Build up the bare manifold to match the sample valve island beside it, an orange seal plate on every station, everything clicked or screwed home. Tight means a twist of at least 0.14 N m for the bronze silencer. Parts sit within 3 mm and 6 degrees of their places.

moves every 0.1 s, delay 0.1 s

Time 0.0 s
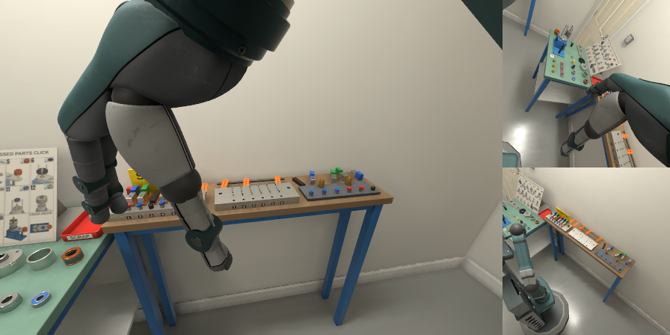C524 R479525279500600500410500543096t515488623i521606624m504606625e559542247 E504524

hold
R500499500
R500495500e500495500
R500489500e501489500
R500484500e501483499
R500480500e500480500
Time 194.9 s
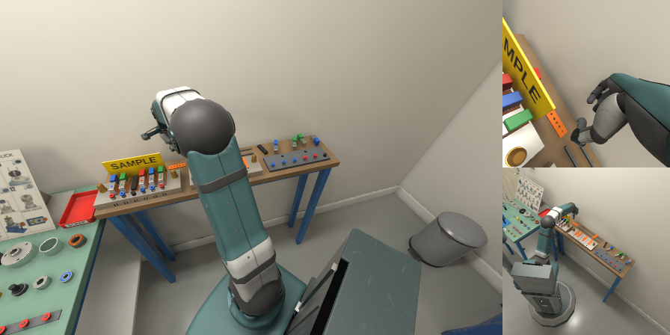C544 R416624408503600503441500581020t517523607i517571608m506544575e479542315 E447544

R500547501t500500499i499500500m500499500
R500538500500500500500t500502499i500497499m500500499
R500527499t500501500i500501500m500500501
R500514499i500501500
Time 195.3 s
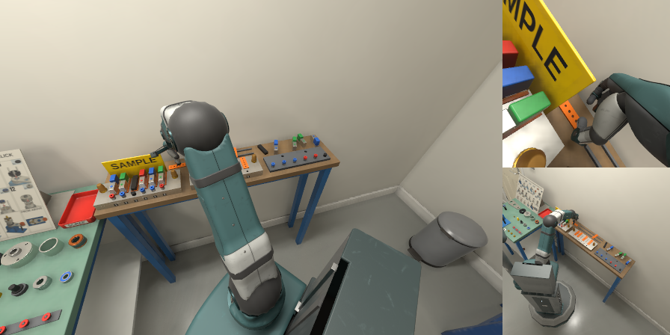C544 R416642408502600502443499582018t517524606i517569607m506544574e476545320 E447544

R500505500
Rt500499500
Rm500500499
R500500500
R500506500
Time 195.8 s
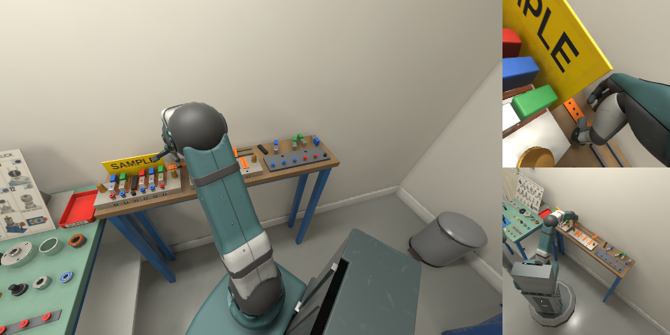C544 R416644408502600503443499582019t517523606i517571607m506544575e475546322 E447544

R501513500
R501515500
R500513499
R500508499
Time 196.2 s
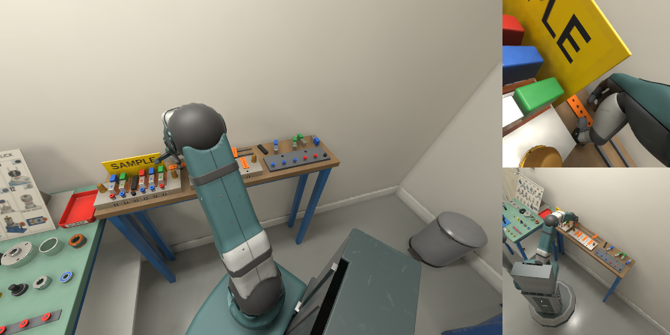C544 R416648408502600503443499582019t517523606i517571607m506544574e475548323 E447544

R500503500
hold
Rt501505500i501495500
hold
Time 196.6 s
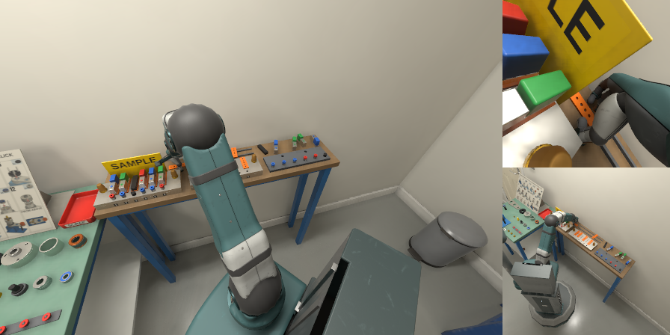C544 R416651408502600503442499582019t517523606i517571607m506544574e474548324 E447544

hold
Ri500495500
Rt500501500
Rt500499500i499500500
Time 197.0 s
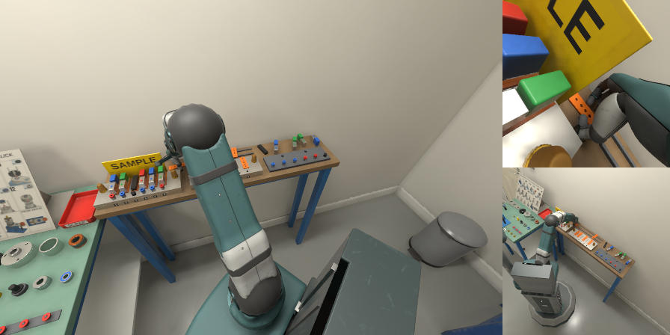C544 R416651408502600503443499582011t518528606i518565608m506544574e474548324 E447544

Rt500500499i500499499
Rt500503498i501497498m500500497
Rt500507497i501492497
Rt500507498m500500497
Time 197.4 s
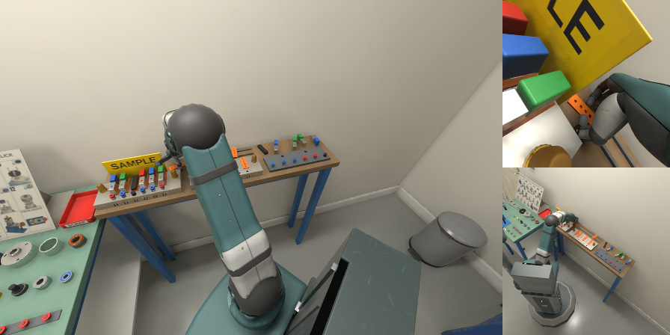C544 R416650408502600503443499582010t517528606i518564607m506544572e474548324 E447544

Rm500500497
Rm500500497
Rm500500497
R500500500m500500497
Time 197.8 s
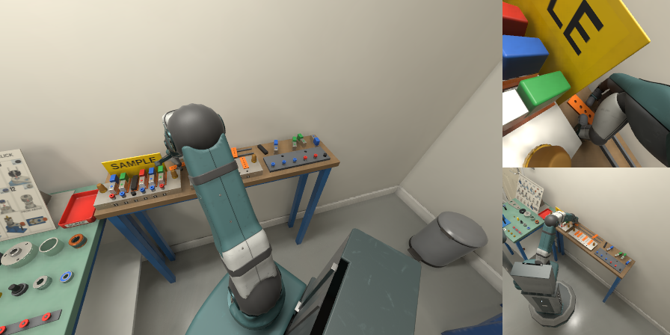C544 R416650408502600503443499582010t517529606i518564607m506544568e474548324 E447544

R500497500
R500493500m500500497
R502486501500498498500
R505482502500496496500
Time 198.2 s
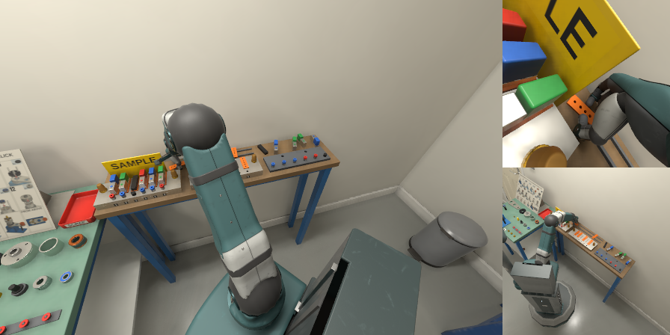C544 R416648408503600503442499582010t517529607i518564607m506544565e474548323 E447544

R511487505500490490500m500501498
R519494507500483484500
R527498510499476479500
R533498512498471476500
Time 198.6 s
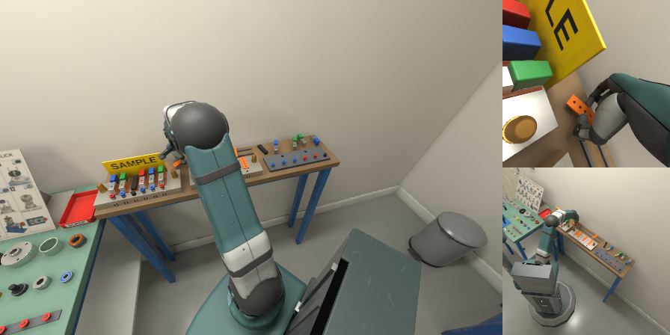C544 R423644410519598505429510570010t517529607i518564608m506545563e476547323 E447544

R536498513497468476500
R538498513495466477500
R538498513493465479500
R538498513492465481500
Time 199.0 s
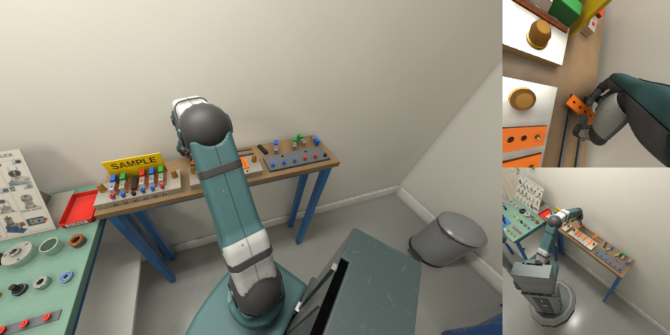C544 R439642416546587516413540530010t517529607i518564608m506545563e477550328 E447544

R537499512492467485500
R533499511492471488500
R525499508493478492500
R517499506494485495500
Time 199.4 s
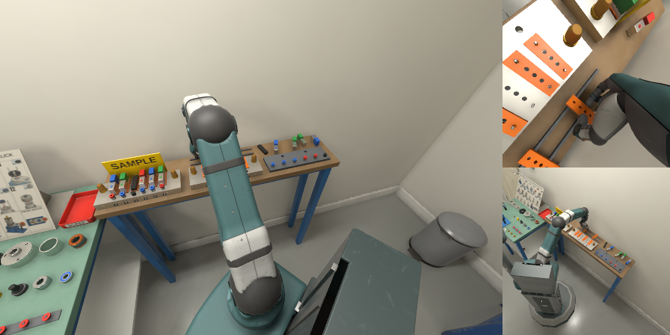C544 R453642421553580529420558486010t517529607i518564608m506545563e479554334 E447544

R509501503497492497500
R504502501499497499500
R501502500
R500501500
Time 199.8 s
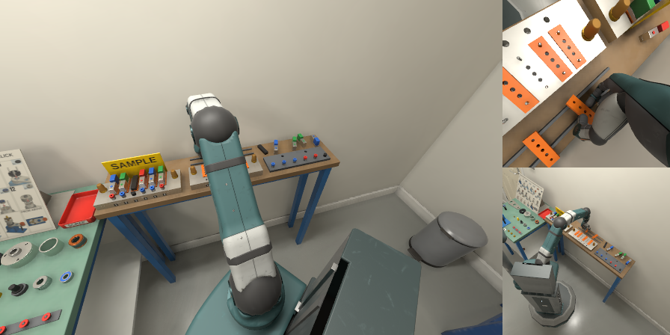C544 R456642422552579532424560475010t517529607i518564608m506545563e480556337 E447544

hold
hold
R500503499500505500500
R500506499500509501500
R501507499500507501500
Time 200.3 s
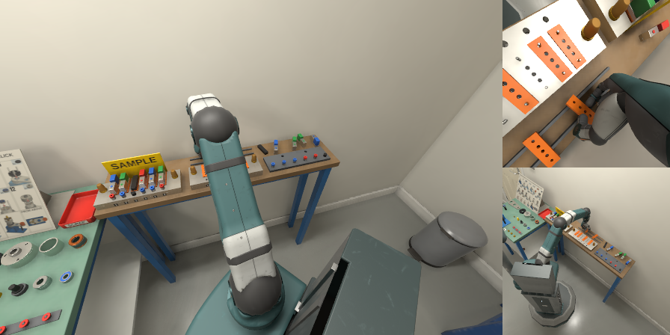C544 R456643422553579530423560477010t517529607i518564608m506545563e479556337 E447544

R501506500t501505498i501494498
R500503500t500502499i500498499
Rt500499500i500501500
Rt499497500i499504500
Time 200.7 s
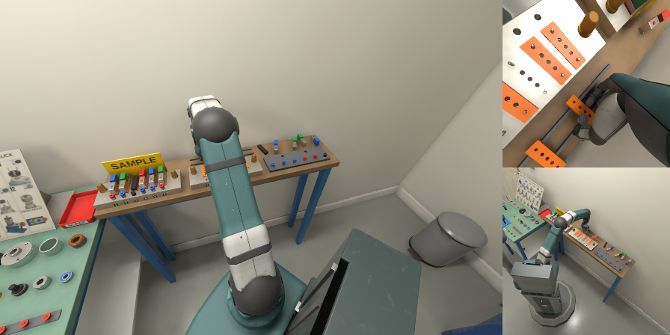C544 R457645421554580527422559482010t518529607i518564608m506545563e479556338 E447544

Rt499494500i499506500
Rt499493501i499508500m500499505
Rt499495500m500498507
Rm500499509
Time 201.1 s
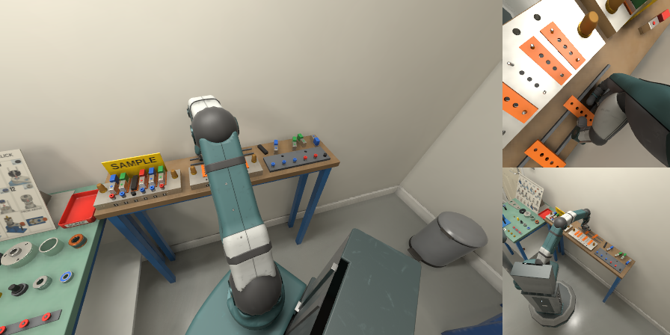C544 R456645421554580527422559482018t517524607i517570608m506544564e479556338 E447544

Ri500501500m500500506
Rm500501504
R500499500t501500500
hold
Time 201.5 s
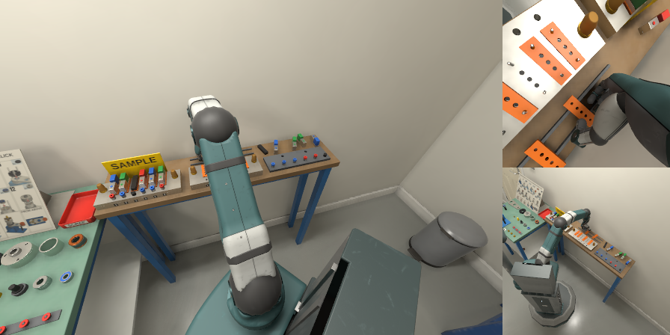C544 R456645421554580527422559482022t516521607i517572608m506543573e479556338 E447544

R500498500m500500501
R500497500
R500496500
R500494500
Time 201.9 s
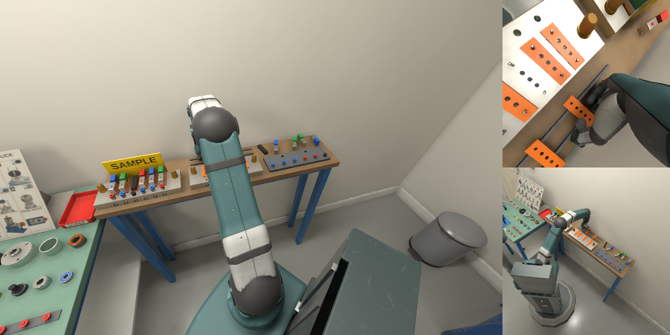C544 R456644421554580527422559482022t517521607i517572608m506544574e479556337 E447544

R500491500
R500487500
R500484500
R500489500
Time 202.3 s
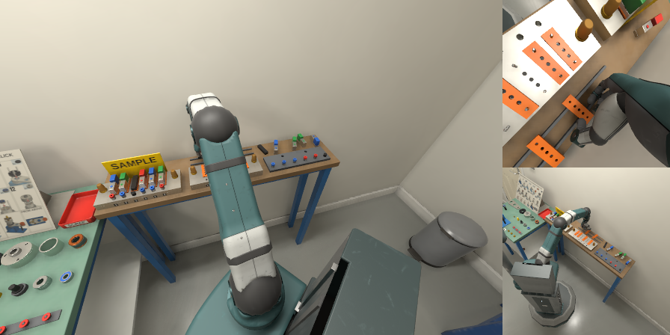C544 R456640421554580527422559482022t517521607i517572608m506544574e480555336 E447544

hold
hold
hold
R501490500
R500481500
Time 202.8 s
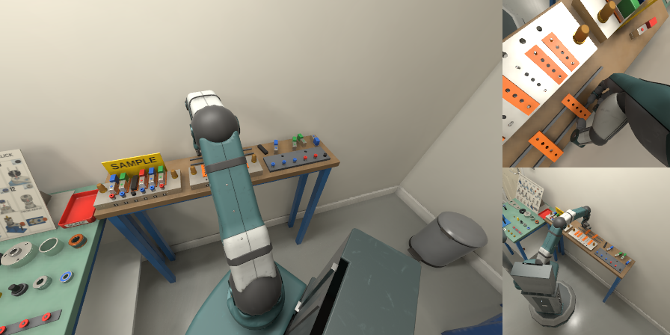C544 R456638421554580527422559482022t517521607i517572608m506544574e480555336 E447544

R500485500
R500495500
hold
hold
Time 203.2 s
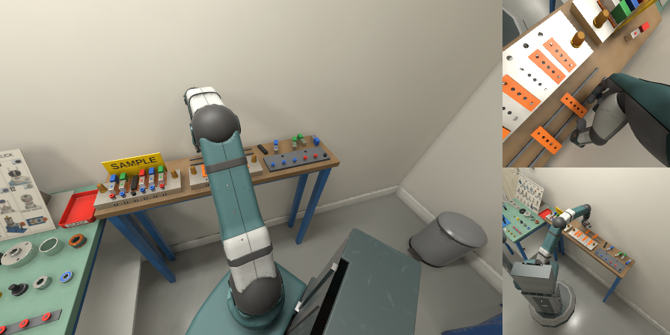C544 R456633421554580527422559482022t517521607i517572608m506544574e480554335 E447544

hold
Rt500498504i499503506
Rt501490513i498513515
Rt501478517i498525516
Rt500471511i500527508
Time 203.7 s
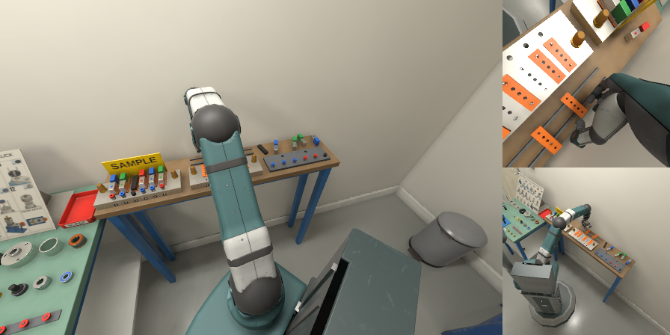C544 R456633421554580527422559482028t517518612i515578616m506544574e480554335 E447544

Rt500477503i501517501
Rt498488499i501508499
Rt498495499
hold
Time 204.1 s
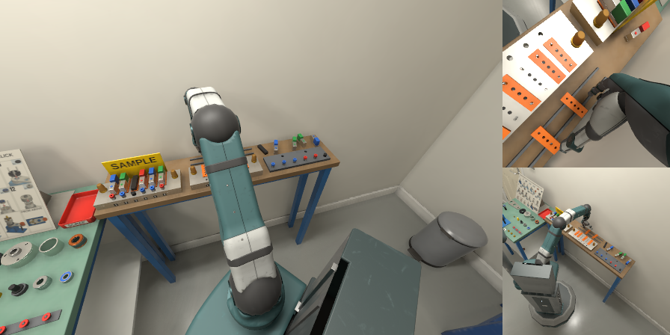C544 R456633421554580527422559482070t517489623i515605624m506544574e480554335 E447544

hold
R500493500501503501500t499510502i500494502
R500488499502507502500i500489502
R501492497504516504500t500509501
